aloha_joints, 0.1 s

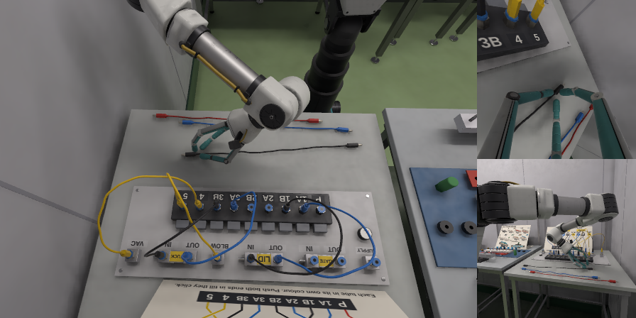R joints 95 65 -109 114 -127 108 18, 432 -482 29, 2 -72 -70, -86 -37 36, 16, tips 0 -14 200, 13 7 199, -12 7 200. Torso joints 311. Base. Camera 762 -381 654, -43 0 -90, 3 100 -1
[1.660, 1.131, -1.906, 1.984, -2.221, 1.893, 0.317, 0.09, 0.000, -0.014, 0.200, 0.013, 0.007, 0.199, -0.012, 0.007, 0.200, 0.311, 0.000, 0.000, 0.000]

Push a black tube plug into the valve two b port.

[1.647, 1.128, -1.910, 1.977, -2.229, 1.881, 0.323, 0.09, 0.000, -0.014, 0.200, 0.013, 0.007, 0.200, -0.012, 0.007, 0.200, 0.311, 0.000, 0.000, 0.000]
